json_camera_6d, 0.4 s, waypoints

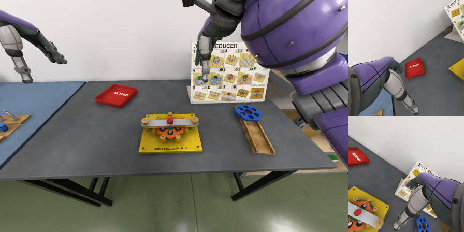R 86 -146 360, 0 71 71, 0 -71 71, 96, tips 15 -12 123, 21 106 124, 4 106 125, -13 107 122. L -342 -129 310, 0 71 71, 0 71 -71, 96, tips 15 12 123, 21 -106 124, 4 -106 125, -13 -107 122. Base. Head 0 45. Camera 414, 0 -71 -71
{"right": {"position": [0.086, -0.146, 0.360], "rotation": [-1.000, 0.001, 0.000, -0.001, -0.706, 0.708], "gripper": 0.096, "thumb": [0.015, -0.012, 0.123], "index": [0.021, 0.106, 0.124], "middle": [0.004, 0.106, 0.125], "ring": [-0.013, 0.107, 0.122]}, "left": {"position": [-0.342, -0.129, 0.310], "rotation": [1.000, -0.001, 0.000, 0.001, 0.707, -0.707], "gripper": 0.096, "thumb": [0.015, 0.012, 0.123], "index": [0.021, -0.106, 0.124], "middle": [0.004, -0.106, 0.125], "ring": [-0.013, -0.107, 0.122]}, "base": [0.000, 0.000, 0.000], "head": [-0.001, 0.785]}

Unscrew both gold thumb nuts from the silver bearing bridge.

{"right": {"position": [0.085, -0.146, 0.359], "rotation": [-1.000, 0.001, 0.000, -0.001, -0.707, 0.707], "gripper": 0.096, "thumb": [0.015, -0.012, 0.123], "index": [0.021, 0.106, 0.124], "middle": [0.004, 0.106, 0.125], "ring": [-0.013, 0.107, 0.122]}, "left": {"position": [-0.342, -0.128, 0.309], "rotation": [1.000, -0.001, 0.000, 0.001, 0.707, -0.707], "gripper": 0.096, "thumb": [0.015, 0.012, 0.123], "index": [0.021, -0.106, 0.124], "middle": [0.004, -0.106, 0.125], "ring": [-0.013, -0.107, 0.122]}, "base": [0.008, -0.007, 0.037], "head": [0.001, 0.784]}
